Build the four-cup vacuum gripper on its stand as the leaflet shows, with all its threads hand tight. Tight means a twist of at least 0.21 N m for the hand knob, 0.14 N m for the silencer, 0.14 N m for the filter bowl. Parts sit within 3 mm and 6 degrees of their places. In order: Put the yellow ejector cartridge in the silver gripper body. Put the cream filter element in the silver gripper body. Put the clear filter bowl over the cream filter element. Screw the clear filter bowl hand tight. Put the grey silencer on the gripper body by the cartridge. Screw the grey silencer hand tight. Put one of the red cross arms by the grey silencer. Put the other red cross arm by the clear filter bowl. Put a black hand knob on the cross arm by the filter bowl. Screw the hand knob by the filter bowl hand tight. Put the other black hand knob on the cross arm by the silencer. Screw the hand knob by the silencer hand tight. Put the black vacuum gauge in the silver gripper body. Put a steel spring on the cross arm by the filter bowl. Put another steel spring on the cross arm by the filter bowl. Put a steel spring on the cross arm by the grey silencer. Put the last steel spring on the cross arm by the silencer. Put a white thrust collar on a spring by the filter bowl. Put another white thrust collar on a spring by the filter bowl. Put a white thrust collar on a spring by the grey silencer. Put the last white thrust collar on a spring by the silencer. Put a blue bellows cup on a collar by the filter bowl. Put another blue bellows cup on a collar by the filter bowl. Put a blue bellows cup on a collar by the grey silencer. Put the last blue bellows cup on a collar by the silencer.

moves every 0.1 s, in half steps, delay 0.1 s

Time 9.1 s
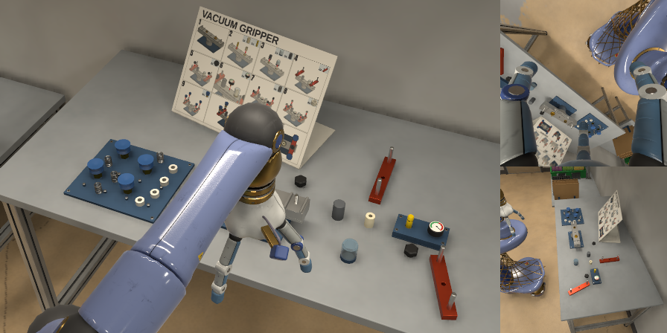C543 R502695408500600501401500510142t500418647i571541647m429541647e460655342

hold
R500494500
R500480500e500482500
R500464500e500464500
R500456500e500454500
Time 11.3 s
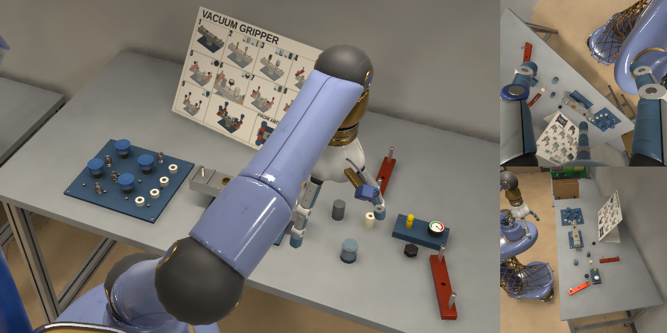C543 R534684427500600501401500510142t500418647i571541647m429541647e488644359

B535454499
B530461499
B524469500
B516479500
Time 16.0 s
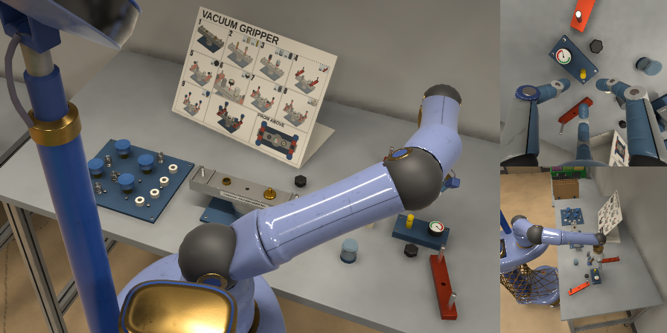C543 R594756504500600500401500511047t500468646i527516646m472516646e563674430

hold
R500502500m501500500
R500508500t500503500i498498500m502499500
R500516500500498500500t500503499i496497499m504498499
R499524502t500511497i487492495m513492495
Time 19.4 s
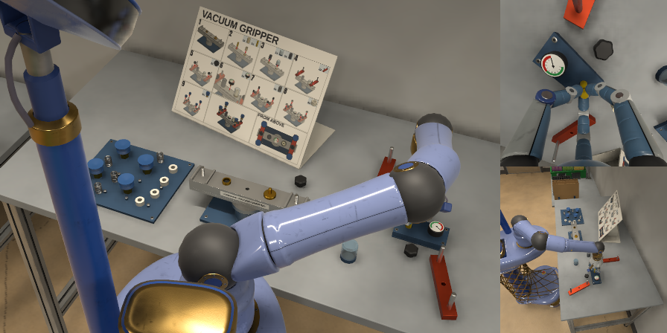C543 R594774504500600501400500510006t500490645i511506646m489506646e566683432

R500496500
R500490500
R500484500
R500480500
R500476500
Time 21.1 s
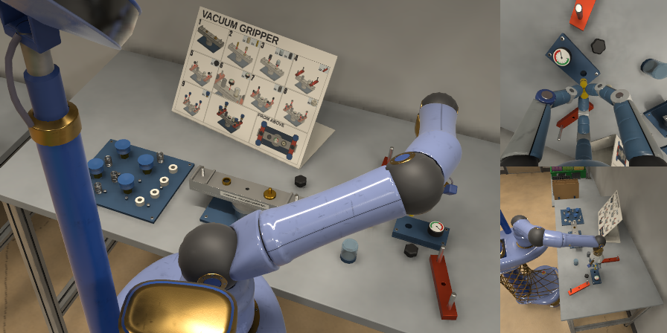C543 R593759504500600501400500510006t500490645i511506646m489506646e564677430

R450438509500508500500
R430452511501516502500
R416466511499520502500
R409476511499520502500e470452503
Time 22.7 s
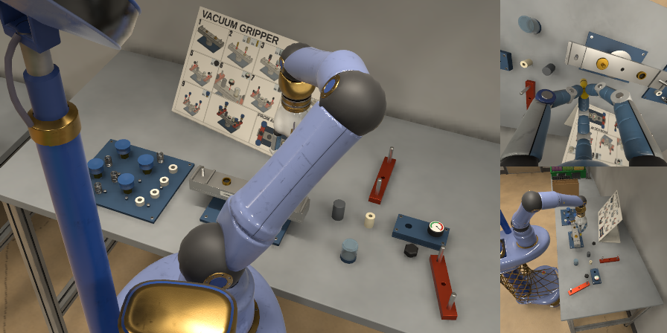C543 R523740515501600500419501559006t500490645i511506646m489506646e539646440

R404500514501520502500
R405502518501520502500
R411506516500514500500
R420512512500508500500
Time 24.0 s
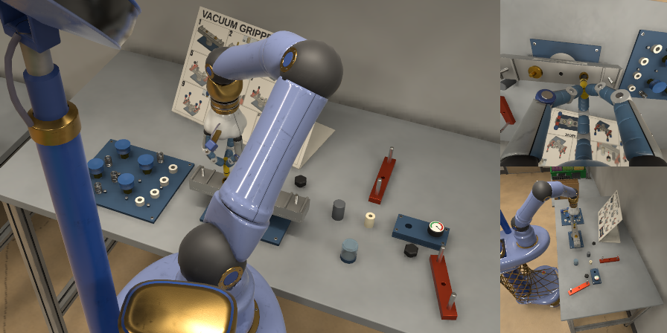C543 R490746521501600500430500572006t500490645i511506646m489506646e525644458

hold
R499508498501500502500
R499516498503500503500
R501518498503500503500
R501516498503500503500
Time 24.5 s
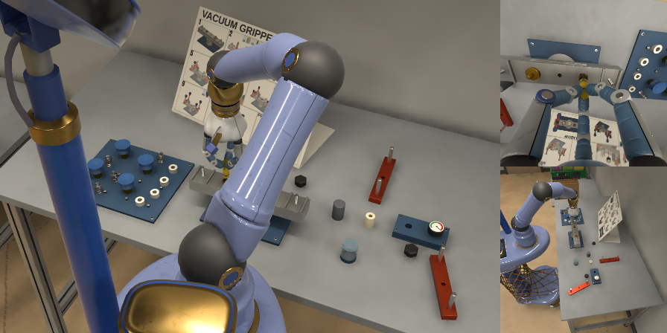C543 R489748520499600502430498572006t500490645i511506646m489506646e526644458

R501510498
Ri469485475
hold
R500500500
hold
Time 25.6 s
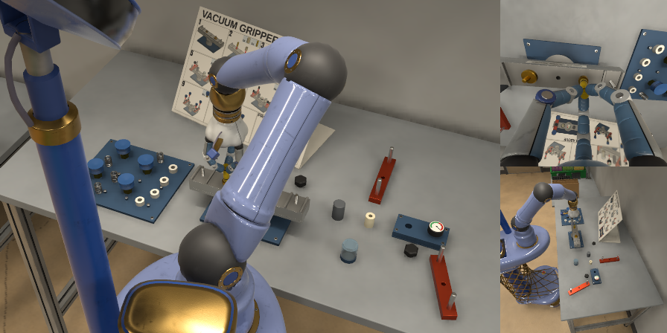C543 R490751520498600502430497572006t500490645i510506646m489506646e527645458

R500506500
R500506500
R500506500
R498506501
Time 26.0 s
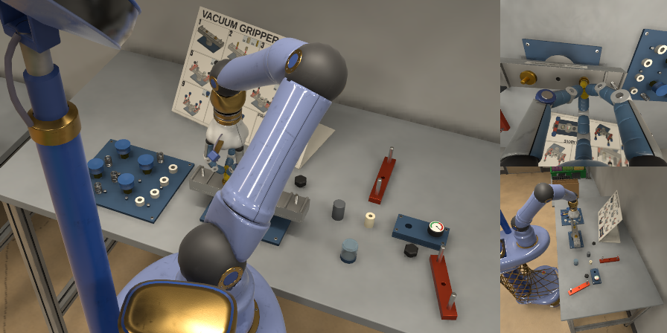C543 R490752520498600503430497572006t500490645i510506646m489506646e527646459

R498506501
R500506500
R502506499
R502506499
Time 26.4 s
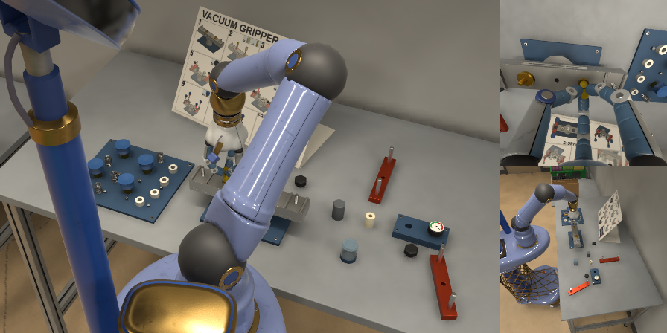C543 R490754520498600503430497572006t500490645i510506646m489506646e527646460

R501506498
R501508498
R500508500
R500508500
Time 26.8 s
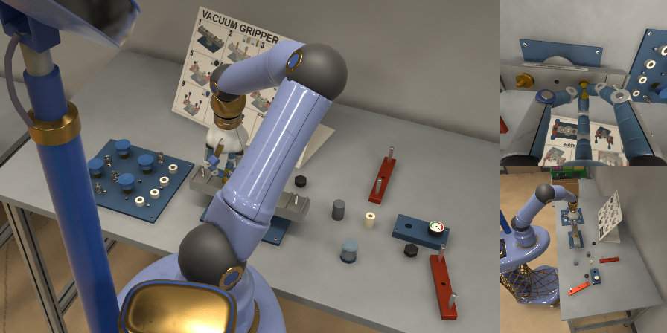C543 R490755520498600503430497572006t500490645i510506646m489506646e527647460

R500506500
R500506500
R500506500
R500506500
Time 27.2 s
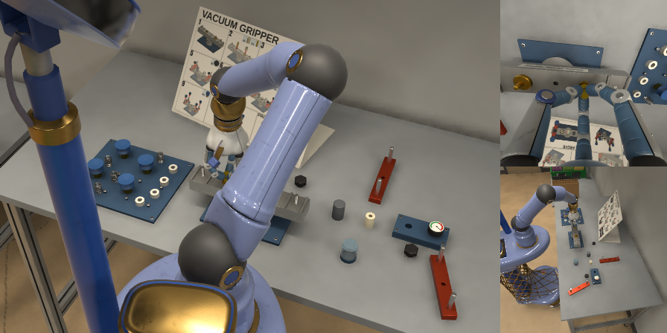C543 R490757520498600503430497572006t500490645i510506646m489506646e528648461

R500506500t500521487i468486475m530484475
R500506500e494498502
hold
hold
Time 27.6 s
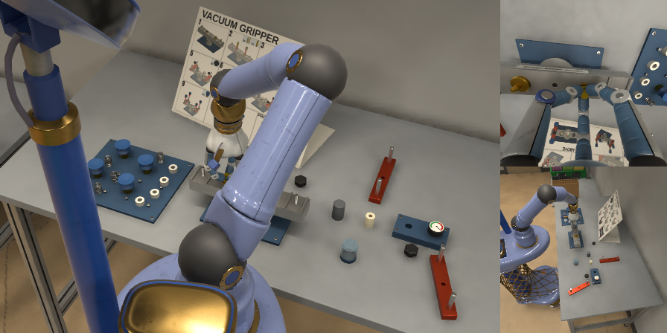C543 R490758520498600503430497572006t500490645i510506646m489506646e527648462

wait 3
R500502500
hold
R500504500
hold
R500506500
hold
hold
R500508500
hold
R500500500
hold
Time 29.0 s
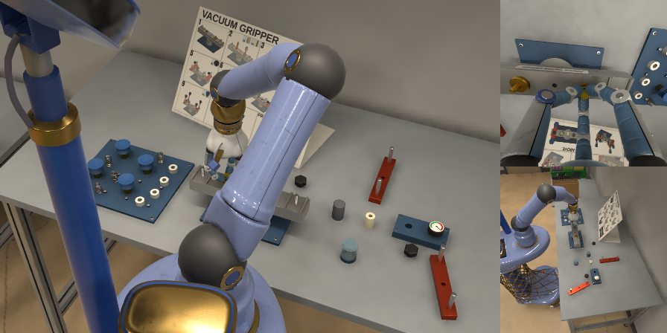C543 R490758520498600503430497572006t500490645i510506646m489506646e527648462

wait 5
R500504500
R500508500
R500512500
hold
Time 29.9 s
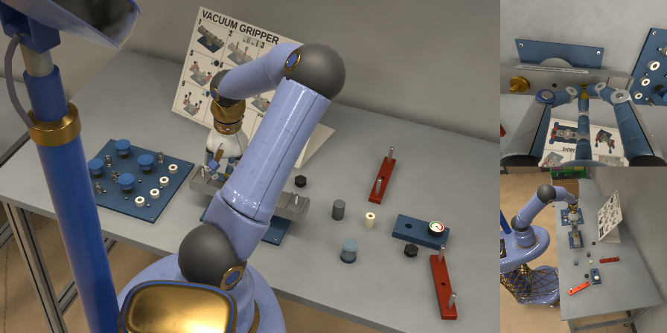C543 R490758520498600503430497572006t500490645i510506646m489506646e527648462

hold
R500512500
hold
R500514500t500522485i471483476m529483476
hold
R500512500
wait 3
R500504500t500514492i481489487m519489487
R502506499t500502499i496498499m504498499
Rt500499500i501500500m499500500
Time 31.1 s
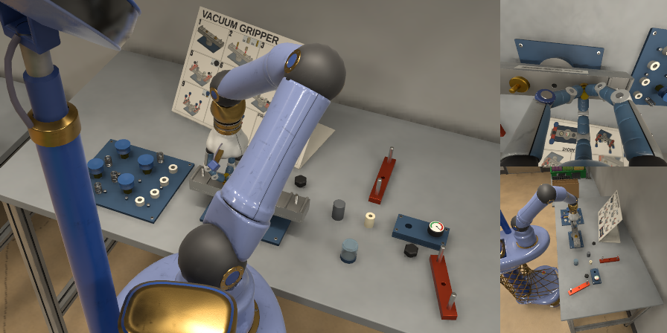C543 R490758520498600503430497572006t500490645i510506645m489506645e527648462

R502504499i499500500m501500500
R500498500i500500499m500500499
R500490500t500499499i500500499m500500499
R500478500t500493500i505503499m495503499
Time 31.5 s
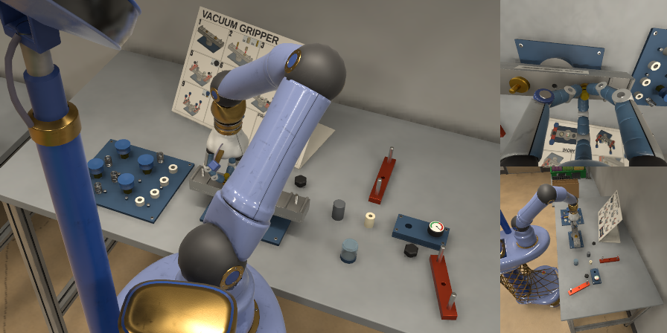C543 R490759520498600502430497572011t500488645i512507646m487507646e527648462

R500470500t500487501i509506500m492506500
R499466498m492506501
R500466500t500494501i505503501m496503501
R500478500
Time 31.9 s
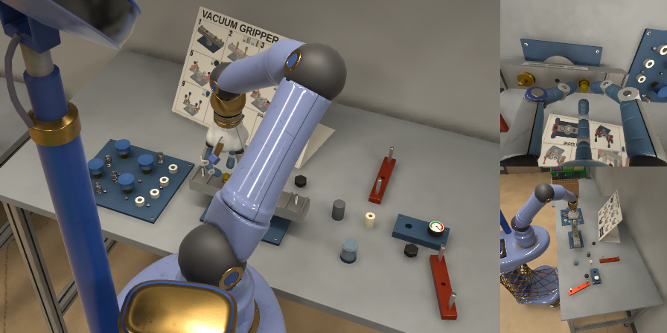C543 R490753520498600503430497572029t500477646i519511646m481511646e527646459

R498492501
hold
hold
R506498500
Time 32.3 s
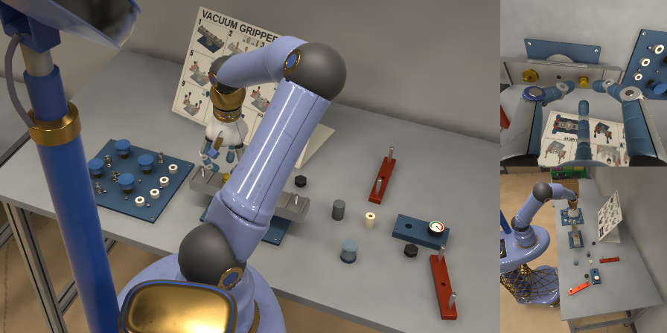C543 R490750520498600503430497572032t500476646i521512646m479512646e526645457

R513494500
R525486499
R536482495t500499500m499500500
R555482494
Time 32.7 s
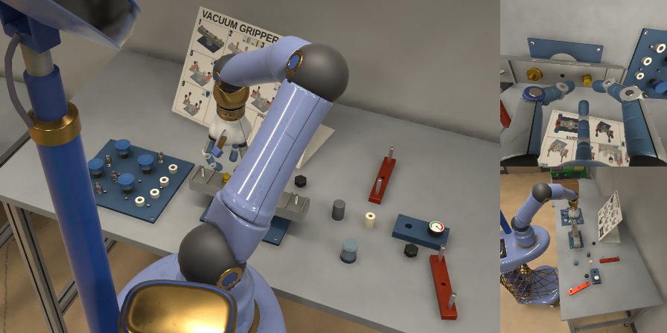C543 R492749520498600502430497572032t500476646i521512646m479512646e527645456

R569486494i501501500
R579492491m499501500
R586498487498500499500t500499500i502501500m499501500e524502468
R590500485
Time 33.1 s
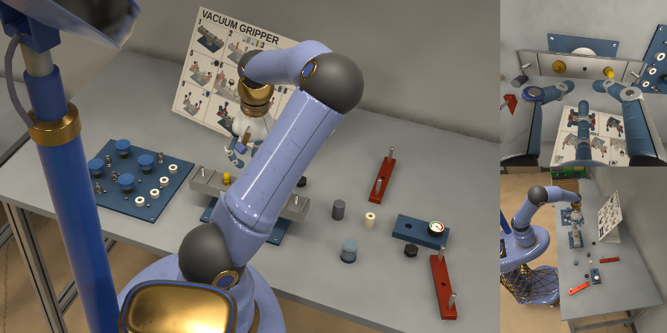C543 R506746519498600503430497572033t500475646i522513646m479512646e533644448

R590502485t500498500m499501500
R590502485499500498500
R590502487i501501500m498501500
R591504489
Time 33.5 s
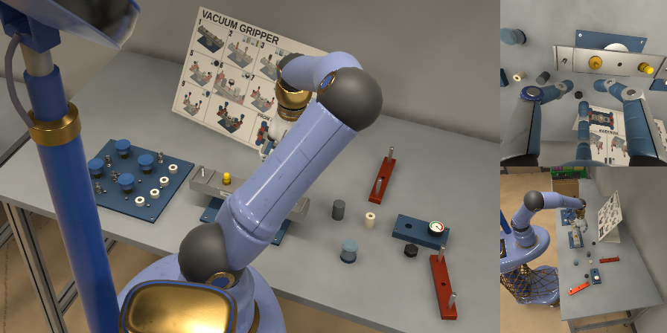C543 R525746515498600502430498571036t500473646i523513646m477513646e539646442

R591508491t500499500i501501500
R587512490
R584520489499500496500t500498500i501501500m499500500
R580528488
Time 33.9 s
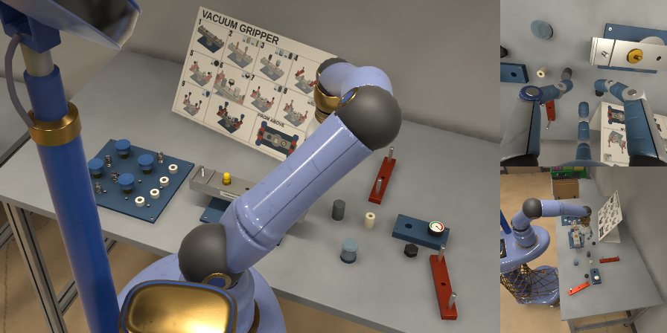C543 R544747513498600501430498571039t500472646i524514646m476514646e546651437

R580536488i501500500e527528498
R578542489499502498500e527532500
R574548488e528538502
R562554490499500498500
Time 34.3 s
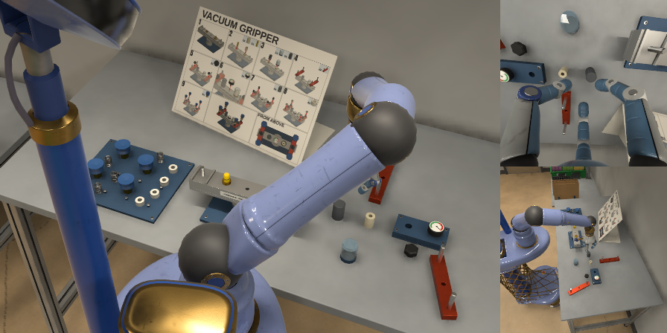C543 R562755511499600501430499572041t500471646i525514646m475514646e552658436

R548556492
R530552495
R516544497
R508530498
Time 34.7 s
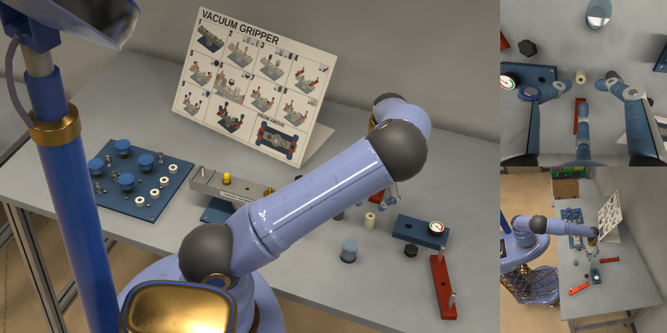C543 R572766509499600500430499572041t500471646i525514646m475514646e558666437

R504518501
hold
R500502500
hold
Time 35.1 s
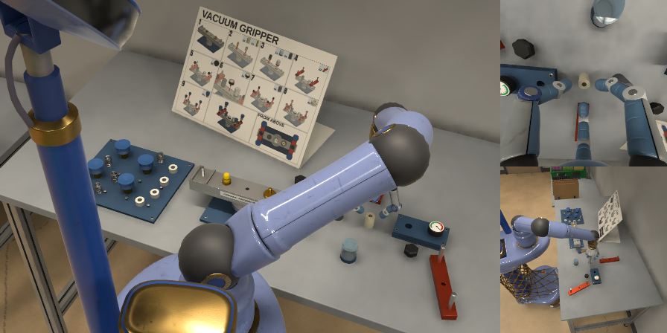C543 R573771509500600500430500572041t500471646i525514646m475514646e559669438

hold
R500504500t500499500
R500510500t500503499i495497498m505497498
R498522501t500501500i498499500m502499500
R498530501t500503500i496498499m504498499
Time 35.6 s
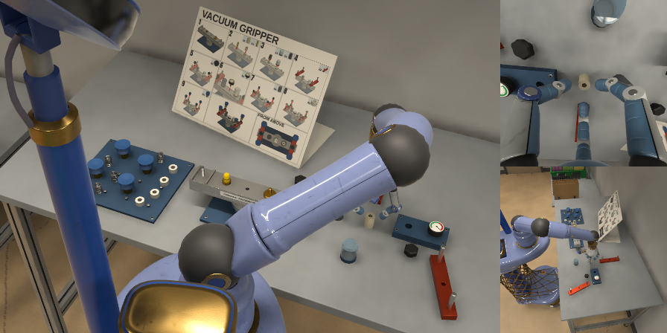C543 R573772509500600500430500572040t500471646i524514646m476514646e559669438

R498532501t500510497i487493495m513493495
R500530500t500503501i499500501m500500501
R501524498t500506498i493496497m507496497
R502516499t500496502i506503503m494504503
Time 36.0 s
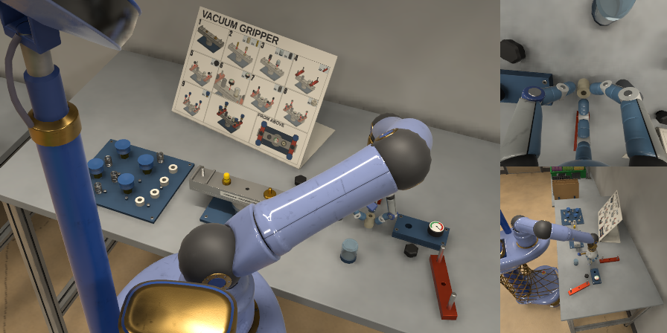C543 R573779509500600500430500572022t500479645i515509644m484509644e561673439

Rt500497501
hold
hold
Rt500504500i496498500m503498500
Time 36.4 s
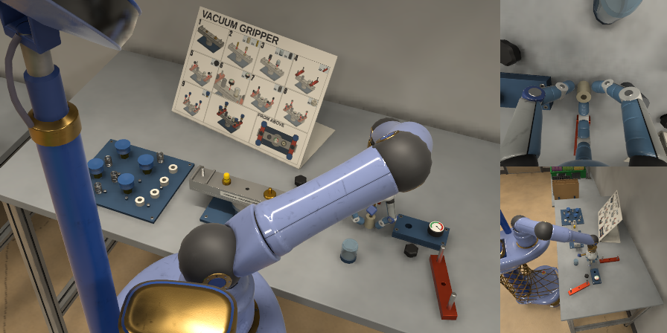C543 R573781509500600500430500572032t500475646i520512646m479512646e561674440

Ri496498500
Rt500505500i496498500
Rt500504500i496498500m504498500
Rt500504500i496498500m503498500
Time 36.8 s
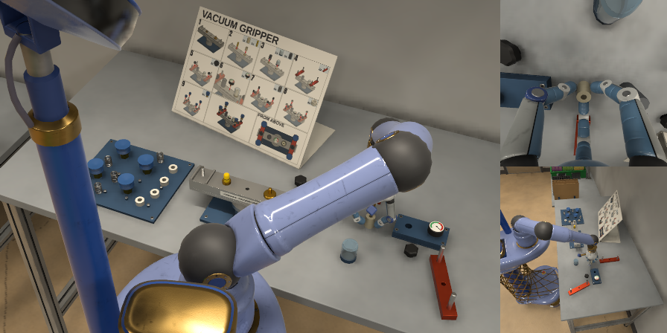C543 R573781509500600500430500572025t500479646i518510646m482511646e561674440

Rt500504500i496498500m504498500
Rt500504500i496498500m504498500
Rt500501500i499499500m500499500
Rt500505497i493496496m506496496
Rt500509495i487492492m512493493
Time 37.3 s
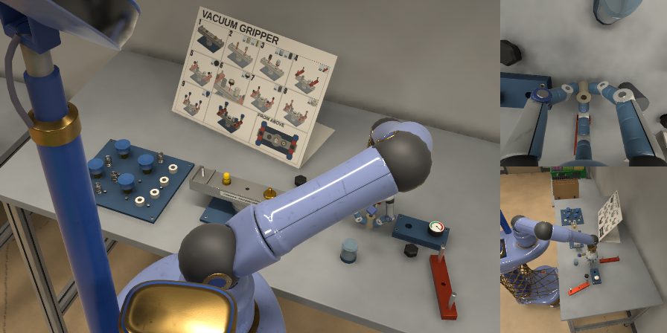C543 R573781509500600500430500572018t500483647i514508647m485509647e561674440

Rt500513494i484491490m516491491
Rt500512494
hold
hold
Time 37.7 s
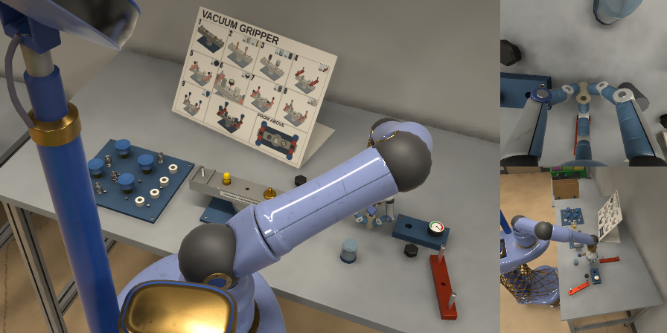C543 R573781509500600500430500572015t500485646i513507646m486509646e561674440

R500494500t500510495
R500484500
R500470500
R498454501
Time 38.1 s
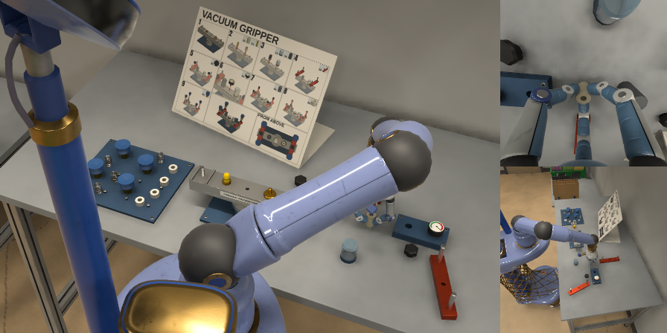C543 R573779509500600500430500572015t500485646i513507646m486509646e561673439

R496438501
R490426501e478456490
R477420501
R459418502i485493492
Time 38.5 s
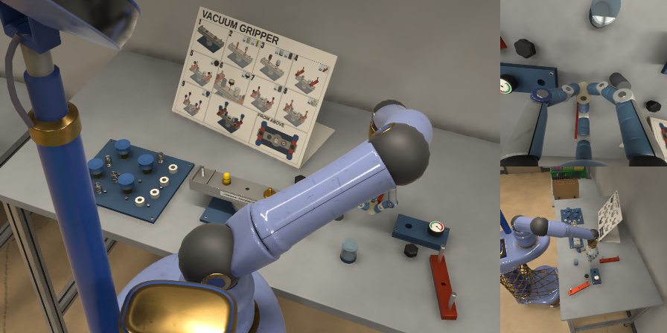C543 R572767509500600500430500572015t500485646i513507646m486509646e558666437

R440430503
R426442504498500501500
R418454504
R413460503
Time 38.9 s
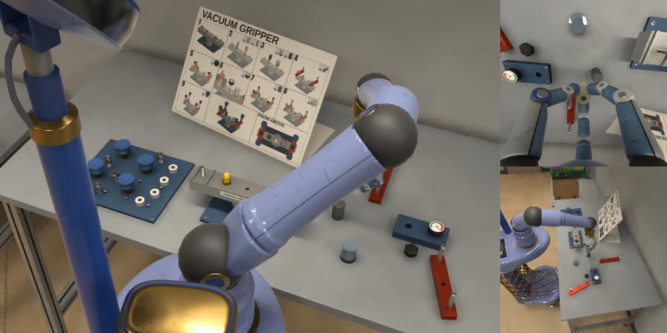C543 R561752510501600501430500572015t500485646i513507646m486509646e550655435

R411470502
R408478499e460464506
R402490500
R402498502
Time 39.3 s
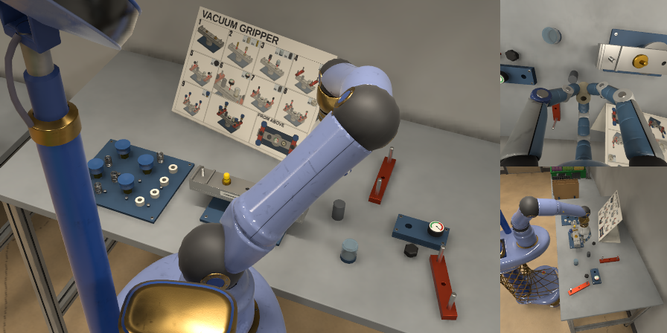C543 R542745510501600500430501572015t500485646i513507646m486509646e542647435

R406506501i485494492m515490491
R416512498
R433518499
R451520502
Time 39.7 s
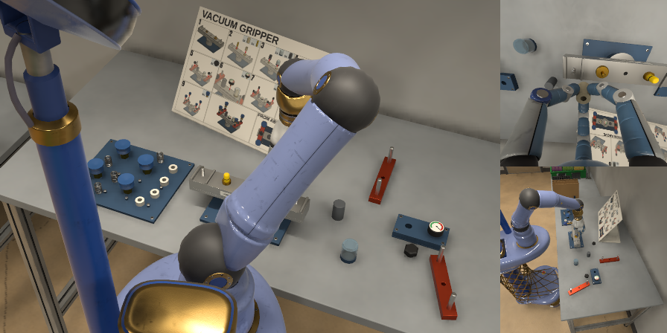C543 R523746510501600500430501572015t500485646i513507646m485508646e536643439

R467516502
R481510499
R491504498
hold
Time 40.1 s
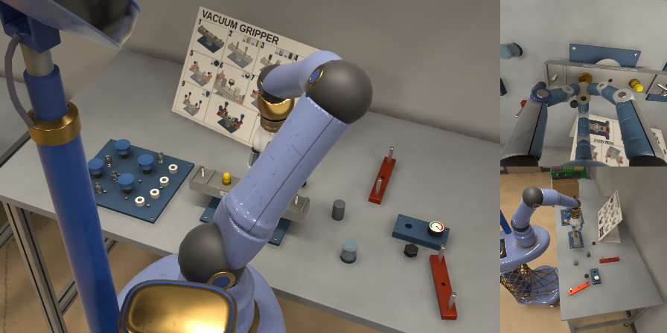C543 R515750510501600500430501572015t500485646i513507646m485508646e534643443

hold
hold
R500502500
R498506501502500499500
R498510501
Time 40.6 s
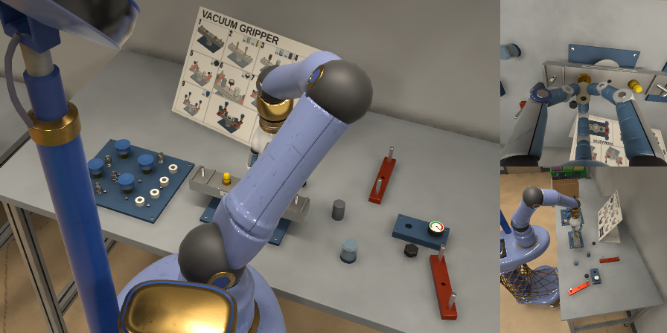C543 R514750510500600500430500572015t500485646i513507646m485508646e534643443

R498510501504500499500i485495492m516491491
R498510501
R498508501
R500508500
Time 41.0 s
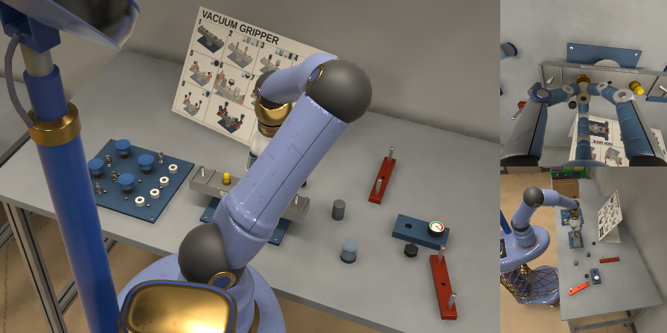C543 R514752510501600502430499572015t500485645i512508646m485508646e534643444

R500508500
R500506500
R500506500
R500506500
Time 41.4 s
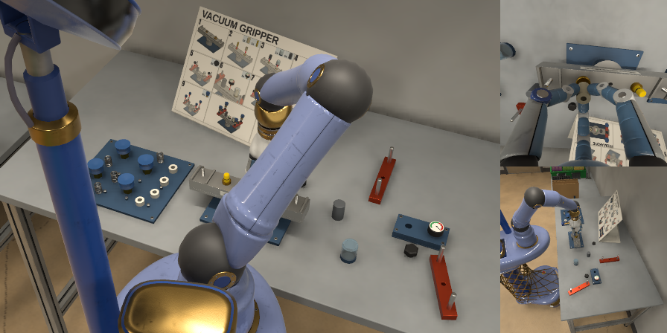C543 R514754510501600502430499572015t500485645i512508646m485508646e534644445

R500506500
R500506500
R500506500
R500506500
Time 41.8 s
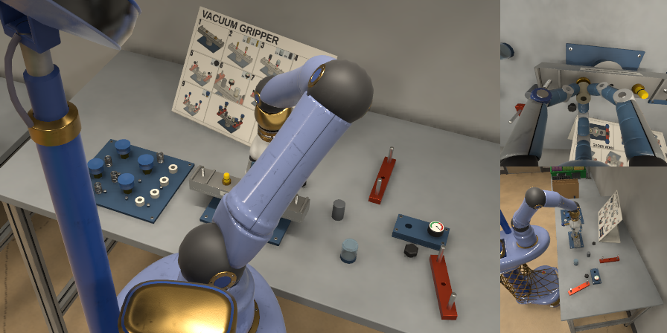C543 R514755510501600502430499572015t500485645i512508646m485508646e535645445

R500504500m517492490
R500504500
hold
R500504500
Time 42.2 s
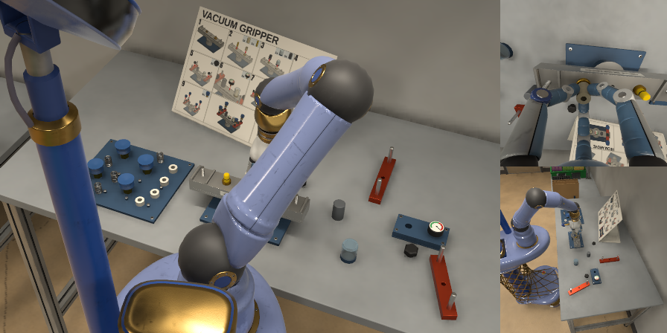C543 R514756510501600502430499572015t500485645i512508646m486509646e535645446

hold
R500500500
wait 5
Ri486495493m516492491
Rt500504498i493498497m508496496
Rt500499500i500500501m500500501
Ri501500500m499500500
Rt500498500i501501500m499501500
Rt500498500i502501499m499501499
hold
Rm499501500
Ri501501500
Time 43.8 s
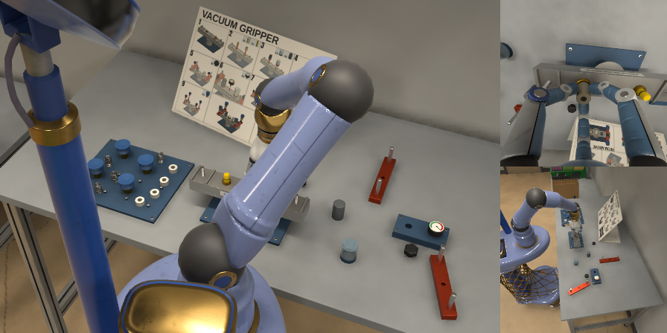C543 R514756510501600502430499572021t500482646i515509645m483510646e535645446

R500498500t500493501i507504501m494503501
Rt500492501i507504501
R500494500
R500490500i503502500
R500484500i502501500
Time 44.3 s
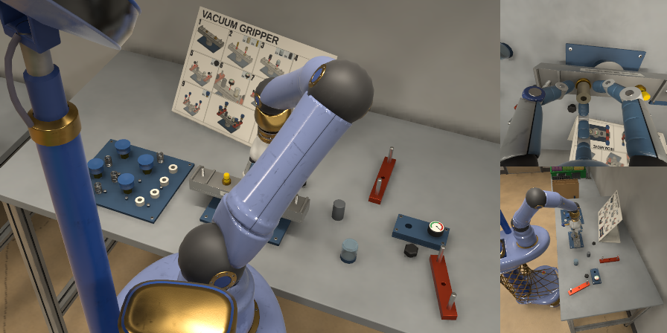C543 R514756510501600502430499572034t500474647i521513646m478513647e535645446

R500480500t500499500
R500476500
R500470500
R500476500
